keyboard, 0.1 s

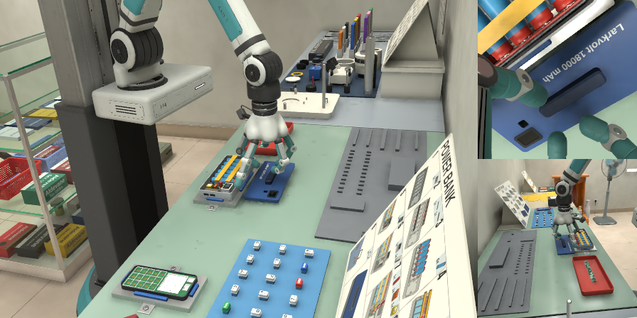R 33 540 1048, 0 100 0, 94 0 -33, 39, tips 0 -26 133, 112 -37 129, 16 23 133, -16 22 133, -113 -37 129. Base. Camera 1343, -3 44 90, 100 7 0

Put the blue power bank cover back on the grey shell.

> d2 f3 x6 thumb 0 -3 1 ring 0 1 0
